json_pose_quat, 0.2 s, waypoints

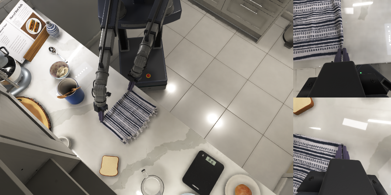R 801 -308 23, 46 -15 -87, -60 -78 -18, 2. L 615 -116 23, 35 -35 -87, -71 -71 0, 4. Camera 1161 -50 1343, -34 3 -94, 9 100 0
{"right": {"position": [0.801, -0.308, 0.023], "rotation": [0.009, -0.909, 0.331, -0.251], "gripper": 0.002}, "left": {"position": [0.615, -0.116, 0.023], "rotation": [0.097, 0.894, -0.370, 0.235], "gripper": 0.004}}

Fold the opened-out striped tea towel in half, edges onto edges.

{"right": {"position": [0.804, -0.306, 0.030], "rotation": [0.019, -0.902, 0.326, -0.282], "gripper": 0.004}, "left": {"position": [0.616, -0.113, 0.032], "rotation": [0.107, 0.886, -0.367, 0.264], "gripper": 0.005}}
